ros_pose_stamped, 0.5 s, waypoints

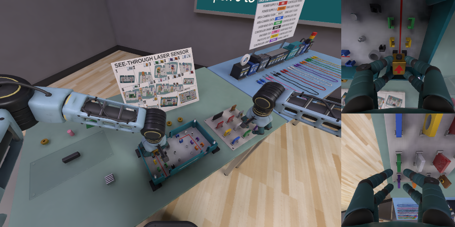R 499 -374 70, 17 -29 -94, 87 50 0, 20, tips 19 -18 131, 19 18 131, -19 18 131, -19 -18 131. L 408 69 44, 20 11 -98, -51 86 -1, 19, tips 18 19 129, 19 -16 129, -19 -16 129, -19 19 130. Base. Head 0 47. Camera 131 -1 551, 68 0 -73, 0 -100 0
right_pose: {position: {x: 0.4991, y: -0.3739, z: 0.0703}, orientation: {x: 0.492, y: 0.854, z: -0.085, w: 0.148}}
right_gripper: {position: 0.0201}
right_thumb: {thumb_x: 0.0186, thumb_y: -0.0180, thumb_z: 0.1312}
right_index: {index_x: 0.0186, index_y: 0.0183, index_z: 0.1313}
right_middle: {middle_x: -0.0186, middle_y: 0.0184, middle_z: 0.1313}
right_ring: {ring_x: -0.0186, ring_y: -0.0183, ring_z: 0.1313}
left_pose: {position: {x: 0.4079, y: 0.0687, z: 0.0435}, orientation: {x: -0.262, y: 0.959, z: 0.025, w: 0.109}}
left_gripper: {position: 0.0194}
left_thumb: {thumb_x: 0.0185, thumb_y: 0.0195, thumb_z: 0.1295}
left_index: {index_x: 0.0186, index_y: -0.0162, index_z: 0.1289}
left_middle: {middle_x: -0.0186, middle_y: -0.0160, middle_z: 0.1289}
left_ring: {ring_x: -0.0186, ring_y: 0.0186, ring_z: 0.1298}
base: {forward: 0.0000, left: 0.0000, turn_left: 0.000}
head: {pan: 0.001, tilt: 0.820}

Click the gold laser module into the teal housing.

right_pose: {position: {x: 0.4997, y: -0.3741, z: 0.0699}, orientation: {x: 0.492, y: 0.854, z: -0.086, w: 0.147}}
right_gripper: {position: 0.0198}
right_thumb: {thumb_x: 0.0186, thumb_y: -0.0174, thumb_z: 0.1313}
right_middle: {middle_x: -0.0186, middle_y: 0.0183, middle_z: 0.1313}
left_pose: {position: {x: 0.4070, y: 0.0699, z: 0.0493}, orientation: {x: -0.263, y: 0.958, z: 0.026, w: 0.110}}
left_gripper: {position: 0.0047}
left_thumb: {thumb_x: 0.0185, thumb_y: 0.0018, thumb_z: 0.1226}
left_index: {index_x: 0.0186, index_y: 0.0117, index_z: 0.1145}
left_middle: {middle_x: -0.0186, middle_y: 0.0118, middle_z: 0.1132}
left_ring: {ring_x: -0.0186, ring_y: -0.0125, ring_z: 0.1128}
base: {forward: -0.0001, left: 0.0001, turn_left: 0.000}
head: {pan: 0.002, tilt: 0.820}
